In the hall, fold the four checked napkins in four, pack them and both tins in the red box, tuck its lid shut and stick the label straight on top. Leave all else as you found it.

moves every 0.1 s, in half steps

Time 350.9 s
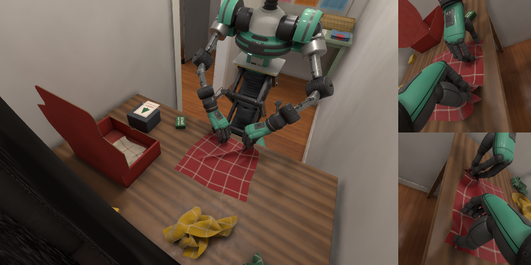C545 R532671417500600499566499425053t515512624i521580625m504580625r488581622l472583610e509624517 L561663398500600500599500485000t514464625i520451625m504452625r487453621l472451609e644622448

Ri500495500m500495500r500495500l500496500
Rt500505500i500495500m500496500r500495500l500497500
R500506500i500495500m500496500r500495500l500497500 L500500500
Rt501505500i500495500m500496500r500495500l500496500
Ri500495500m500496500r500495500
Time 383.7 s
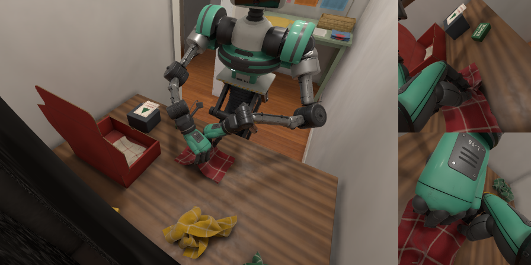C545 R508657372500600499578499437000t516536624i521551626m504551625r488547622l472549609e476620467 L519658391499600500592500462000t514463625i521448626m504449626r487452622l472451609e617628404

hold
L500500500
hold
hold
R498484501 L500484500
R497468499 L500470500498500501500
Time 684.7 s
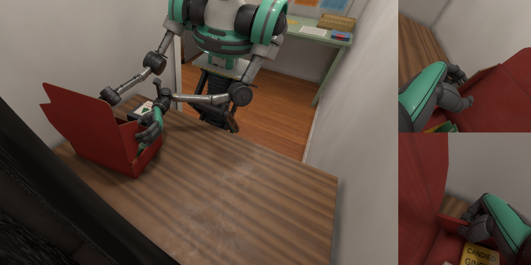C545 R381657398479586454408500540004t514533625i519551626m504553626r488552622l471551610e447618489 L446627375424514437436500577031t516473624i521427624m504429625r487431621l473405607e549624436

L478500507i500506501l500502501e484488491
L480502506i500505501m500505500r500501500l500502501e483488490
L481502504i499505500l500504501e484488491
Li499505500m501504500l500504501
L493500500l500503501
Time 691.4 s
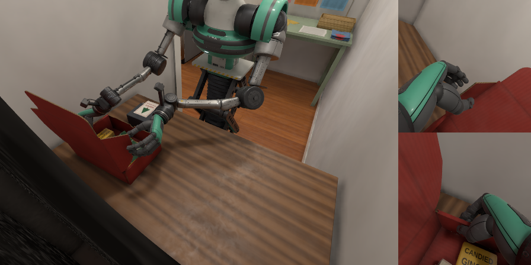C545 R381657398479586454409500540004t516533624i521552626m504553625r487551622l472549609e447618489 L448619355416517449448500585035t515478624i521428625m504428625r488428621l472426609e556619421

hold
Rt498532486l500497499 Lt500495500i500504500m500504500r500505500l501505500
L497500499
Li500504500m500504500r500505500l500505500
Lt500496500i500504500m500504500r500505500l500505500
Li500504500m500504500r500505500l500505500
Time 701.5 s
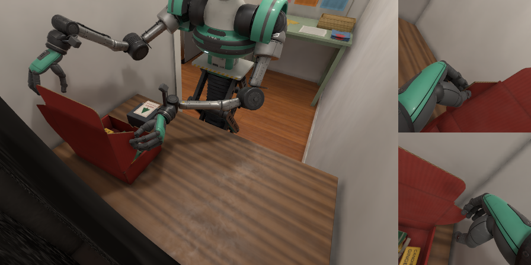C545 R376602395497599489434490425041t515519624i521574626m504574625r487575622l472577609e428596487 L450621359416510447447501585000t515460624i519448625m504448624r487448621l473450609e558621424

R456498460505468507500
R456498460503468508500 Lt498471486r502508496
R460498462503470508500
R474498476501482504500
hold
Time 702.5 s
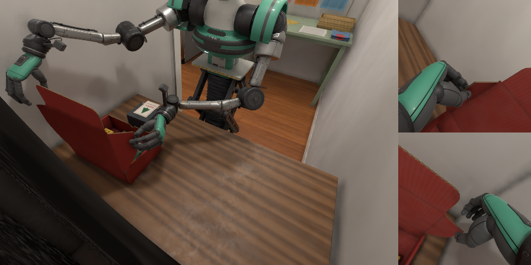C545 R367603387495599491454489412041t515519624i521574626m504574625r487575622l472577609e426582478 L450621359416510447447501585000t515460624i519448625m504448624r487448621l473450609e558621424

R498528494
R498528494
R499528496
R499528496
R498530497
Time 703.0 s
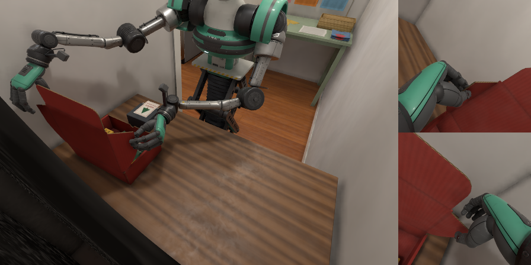C545 R366611385495599491454489412041t515519624i521574626m504574625r487575622l472577609e427583478 L450621359416510447447501585000t515460624i519448625m504448624r487448621l473450609e558621424

R499534498
R501534497
R501532497 Lt497471486
R499520498
hold
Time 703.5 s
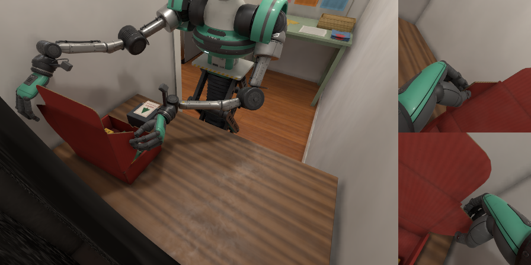C545 R366618385495599491454489412041t515519624i521574626m504574625r487575622l472577609e428586478 L450621359416510447447501585000t515460624i519448625m504448624r487448621l473450609e558621424

R500500500
hold
Rt500503500i500496500m500497500r500496500l500497500
Rt500505500i500494500m500495500r500494500l500494500
Rt500505500i500494500m500495500r500494500
Rt500504500i500494500m500495500r500494500l500495500
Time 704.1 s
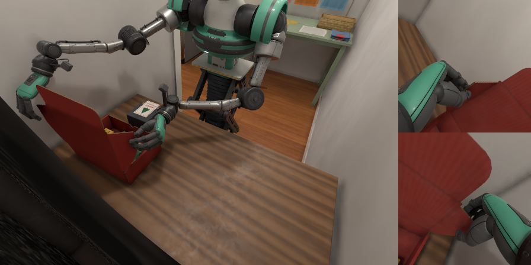C545 R366618385495599490454489412030t515524624i521568626m504569625r487569622l472571609e428586478 L450621359416510447447501585000t515460624i519448625m504448624r487448621l473450609e558621424

Rt500504500i500494500m500495500r500494500l500495500
Rt500504500i500494500m500495500r500494500l500495500
Rt500504500i500494500m500495500r500494500l500495500
Rt500504500i500494500m500495500r500494500l500495500
Rt500504500i500494500m500495500r500494500l500495500
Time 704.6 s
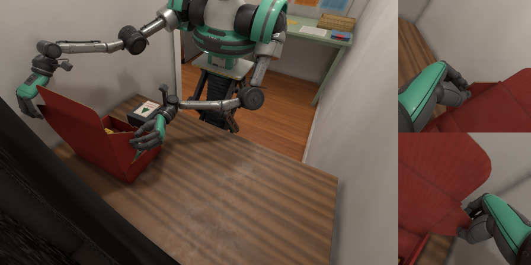C545 R366618385495599490454489412016t515530624i521559626m504561625r487559622l472563609e428586478 L450621359416510447447501585000t515460624i519448625m504448624r487448621l473450609e558621424

Rt500505500i500493500m500495500r500494499l500495500
Rt500505500i500493500m500495500r500494499l500495500
Rt500501500m500495500r500495500l500495500
Rt500499500m500494500l500495500
Rt500502500i500497499m500499500r500497500l500494500
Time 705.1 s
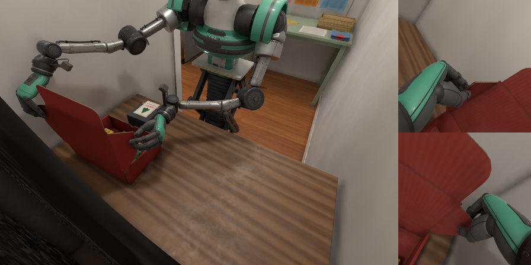C545 R366618385495599490454489412005t515532625i521551626m504553626r487552622l472555609e428586478 L450621359416510447447501585000t515460624i519448625m504448624r487448621l473450609e558621424

Rt501511497i500494498m500499499r500499500l500497500
Rt502523492i499489495m500496497
Rt504532486i498482492m500493496r501494498l500496500
Rt504531485i498481490m500493496r502493497
Ri498479490
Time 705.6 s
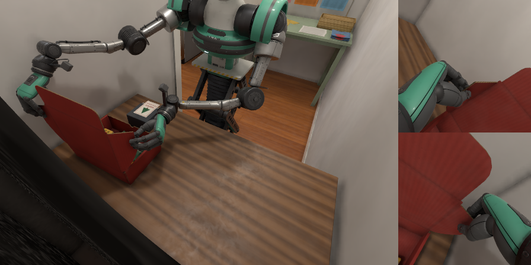C545 R366618385495599491454489412000t515537624i521549625m503550623r488550622l472549609e428586478 L450621359416510447447501585000t515460624i519448625m504448624r487448621l473450609e558621424

Rt504531485
hold
Rm501495498
hold
R500498500501502502500
R502498503500514500500
R506498508500530500500
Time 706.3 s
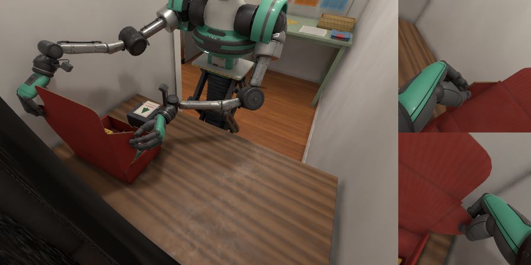C545 R366618386495599491448489415000t515537624i521549625m504550624r488550622l472549609e428587478 L450621359416510447447501584000t515460624i519448625m504448624r487448621l473450609e558621424

R508498512500538500500
R509498513500538500500
R511500512500538500500
R511500509500538500500
R513498508500540500500
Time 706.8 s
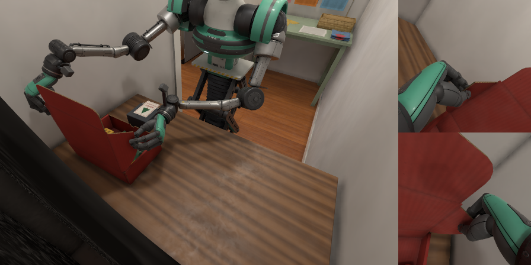C545 R368618389491599493422489438000t515537624i520548625m504551624r488552622l472549609e430594480 L450621359416510447447501585000t514460624i519448625m504448624r487448621l473450609e558621424

R513500508500540500500
R513500508499538498500
R515500507498538497500
R515500507496538498500
R516500506496538498500
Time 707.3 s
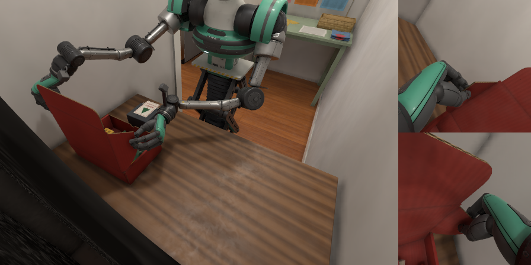C545 R371618392490599494406489469000t515537624i520548625m504551624r488552622l472549609e434596478 L450621359416510447447501584000t514460624i519448625m504448624r487448621l473450609e558621424

R515500504496538498500
R514500503497536499500
R510500500499524498500
Re499492496
hold
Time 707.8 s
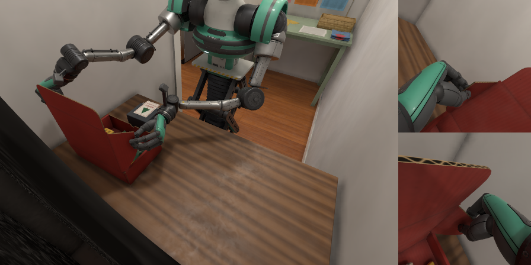C545 R374618392490599494401489489000t515537624i520548625m504551624r488552622l472549609e436594474 L450621359416510447447501584000t514460624i519448625m504448624r487448621l473450609e558621424

R502500499500500500500
hold
R503498501500502500500
R506500501495514496500
R511500502492528491500
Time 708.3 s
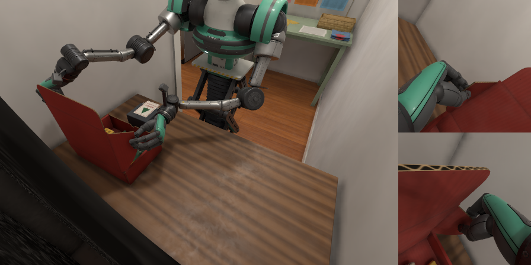C545 R374618393491599493401491496000t515537624i520548625m504551624r488551622l472549609e436594474 L450621359416510447447501584000t514460624i519448625m504448624r487448621l473450609e558621424

R514500503490534490500
R513498501489536491500
R513500501488536493500
R513500498488536493500
R513500498488538493500
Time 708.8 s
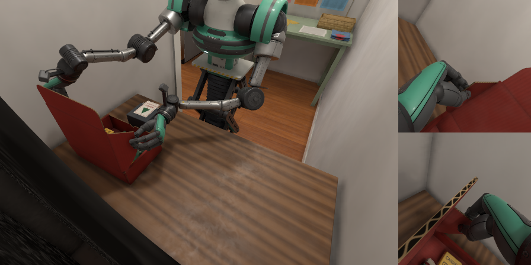C545 R378618393495599485404499528000t515537624i520548625m504550624r488551622l472549609e439591469 L450621359416510447447501584000t514460624i519448625m504448624r487448621l473450609e558621424

R513498498488538493500
R512498497487536495500
R512500497485536496500
R512500497485538496500
R512500497486538497500
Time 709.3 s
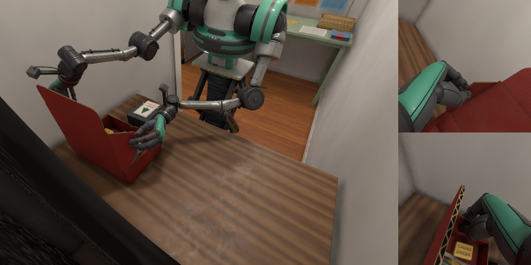C545 R381618392493597476419509557000t515537624i520548625m504550623r488550621l472549609e443587464 L450621359416510447447501584000t514460624i519448625m504448624r487448621l473450609e558621424

R511500495487536499500
R510500493489536498500 Lt498471486i501516493m501508496r501507496
R507500493488538496500
R509500492489536498500
R504500495492522498500
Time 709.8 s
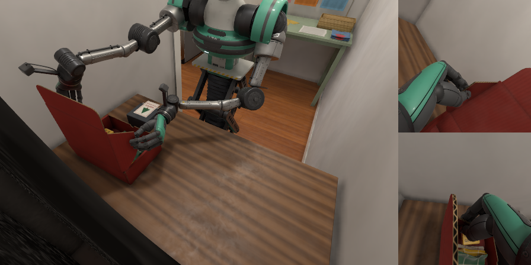C545 R384618390486594470440516579000t514536624i520548625m504550623r488550621l472549609e446577459 L450621359416510447447501585000t514460624i518448625m505448624r487448621l473450609e558621424

Rt507532485i498482491r500495497
R498498501
hold
hold
Ri497483491m501496498r501496498 Li502517492m500508495r501506497
hold
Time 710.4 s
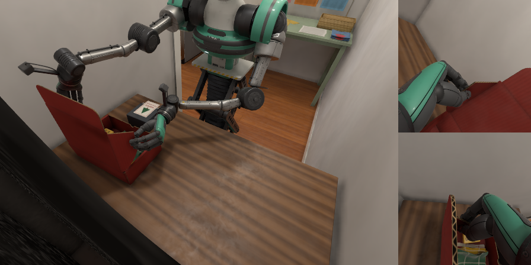C545 R384619390487594470441517579000t515536624i522547625m504550623r487550621l472549609e446576459 L450621359416510447447501585000t514460624i518448625m504448624r487448621l473450609e558621424

R497498499500498500500
R492498503501484502500
R488498508502470503500
R488500511503462505500
R487498509502462503500m500497499r501496498
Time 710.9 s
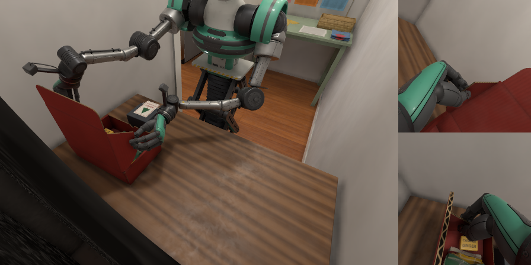C545 R382619391492595470425514564000t515536624i522548625m505550623r487551621l472549609e444586463 L450621359416510447447501585000t514460624i518448625m504448624r487448621l473450609e558621424

R487498506502462503500
R486498505504462502500
R486498505507462503500
R486498505507462503500
R485498503504464502500
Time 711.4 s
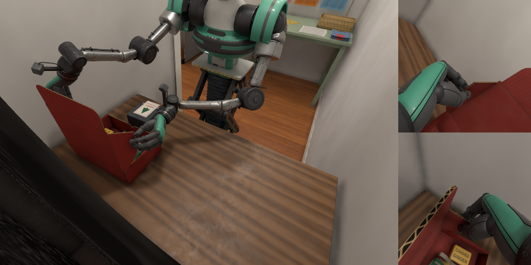C545 R379618393500596473407510535000t515536624i522548625m505550624r488551621l472549609e440593470 L450621359416510447447501585000t514460624i518448625m504448624r487448621l473450609e558621424

R485498503504464502500e481510525
R486498500505462504500e480508524 Lm500507497
R487498499505466504500
R493500500501480502500
hold
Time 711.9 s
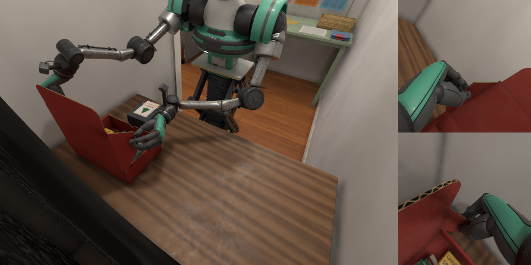C545 R376618393504597477401507509000t516537624i522548625m505550624r488551621l472549609e436595474 L450621359416510447447501585000t514460624i518448625m503448624r487448621l473450609e558621424

R500498500500500500500t506532485i497481491m500496498r500497498
hold
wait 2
Rt504521491i499487494m500497498r500498499
Rt501505499i500497499m500499500r500499500
Rt500499500i501501500m500501500r500501500l500501500
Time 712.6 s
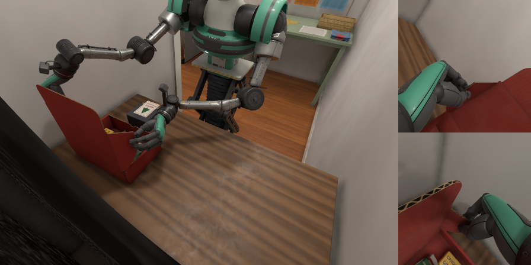C545 R376618393504597477401507510000t515536624i519549625m504551624r487551621l472549609e436595474 L450621359416510447447501585000t514460624i518448625m503448624r487448621l473450609e558621424

Rt501499500i501501500m500502500r500502500l500502500
Rt501499500i500503501m500502500r500502500l500503500
Rt501499499m500503500r500503500l500503500
Rt500495499i500510500m500507500r500507500l500507500
Rt500490500i500513499m500513501r501509500l499515500
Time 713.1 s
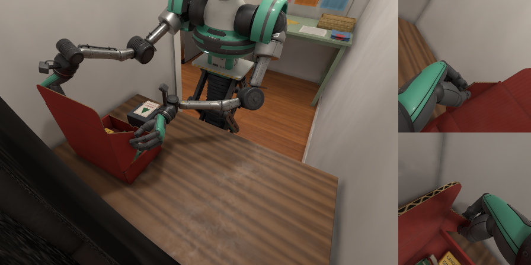C545 R376618393504597477401507510007t515533624i520553626m504555624r487556621l473554609e436595474 L450621359416510447447501585000t514460624i518448625m503448624r487448621l473450609e558621424

Rt500486501i501519500m500513501r501513501l500516500
Rt500486500i501519500m500514501r500515501l500517501
Rt500492500m500512501r500514501l500512500 Lt498471485r501505498
Rl500509499
Rl500505499
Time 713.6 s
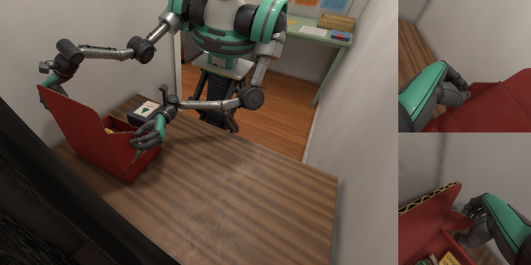C545 R376618393504597477401507510044t515516624i521576625m504576626r488576622l472577609e436595474 L450621359416510447447501585000t513460624i518448625m503448624r487448621l473450609e558621424

hold
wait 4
R500496500
R500488500
R500482500
hold
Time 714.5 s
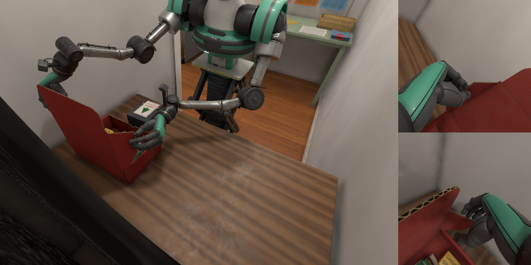C545 R376616393504597477401507510045t515516624i521576625m504576626r488577622l472580609e436594474 L450621359416510447447501585000t513460624i518448625m503448624r487448621l473450609e558621424

hold
hold
R504472502
R507444507
R510428510
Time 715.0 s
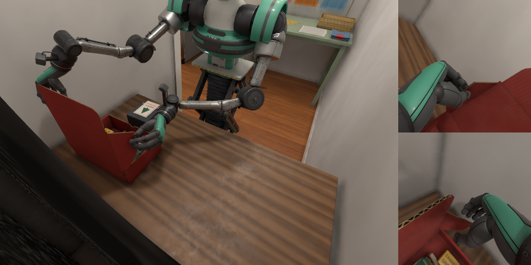C545 R376610394504597477401507510045t515516624i521576625m504577626r488577622l472580609e436593474 L450621359416510447447501585000t513460624i518448625m503448624r487448621l473450609e558621424

R512432511500498500500
R519444504502488506500
R527456496503476512500
R530464491505468514500
R530464491503466512500
